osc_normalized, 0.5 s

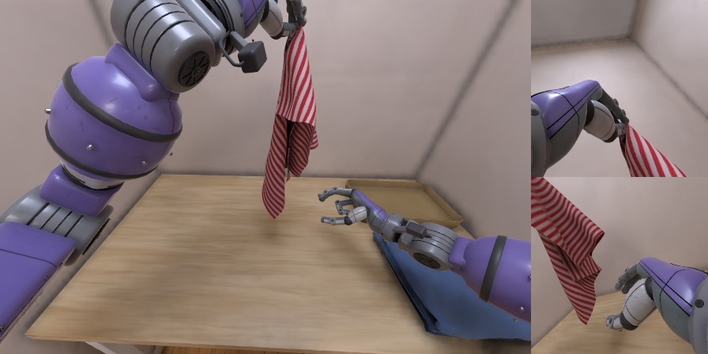R 529 -158 986, 20 91 -37, 96 -9 28, 50, tips 15 15 124, 24 80 125, 6 80 125, -10 40 66. L 565 -48 1369, 74 -56 -36, -29 22 -93, 0, tips 16 -41 123, 24 -51 125, 7 -52 124, -10 -43 56. Base. Head 0 35. Camera 169 0 1343, 81 0 -58, 0 -100 0

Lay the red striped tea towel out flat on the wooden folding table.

[0.017, 0.155, -0.001, 0.405, 0.214, 0.062, -0.05, 0.000, 0.000, 0.000, 0.000, 0.000, 0.000, 0.000, 0.000, 0.000, 0.000, 0.000, 0.000, 0.015, -0.006, 0.104, -0.040, -0.042, -0.201, 1.00, 0.000, 0.000, 0.000, 0.000, 0.000, 0.000, 0.000, 0.000, 0.000, 0.000, 0.000, 0.000, 0.000, 0.000, 0.000, 0.000, 0.000]
